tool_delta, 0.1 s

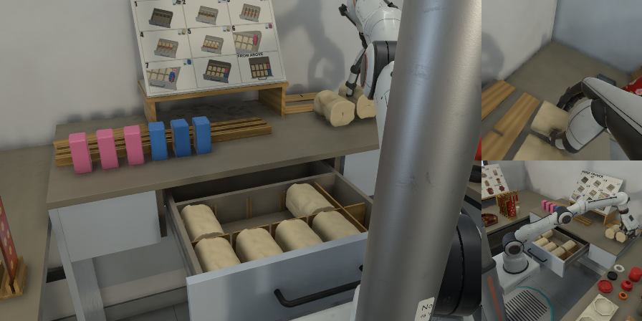R 370 372 1214, -27 95 16, 92 21 33, 57, tips 21 24 176, 34 103 178, 9 103 178, -14 59 84, -30 58 76. Base. Camera 583, -1 44 90, 100 1 0

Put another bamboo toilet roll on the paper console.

R500501503500500500485t501506499i500497500m500497499r500500500l501500500 B500500500
